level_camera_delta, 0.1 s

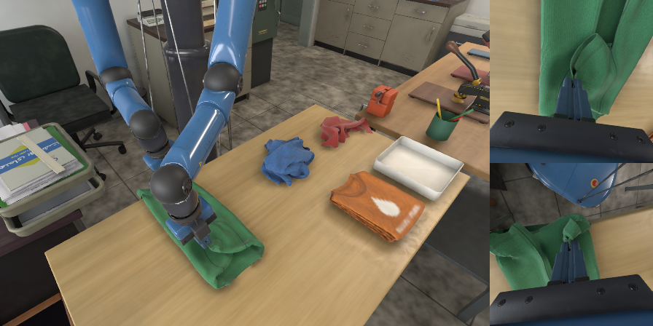R -214 616 623, 16 98 13, 73 -21 65, 2. L -97 600 388, 18 98 9, 73 -20 65, 3. Base. Camera 650, 0 66 75, 100 0 0

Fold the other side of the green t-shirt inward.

R496506497502500498498 L494511495501500500498 B500500500
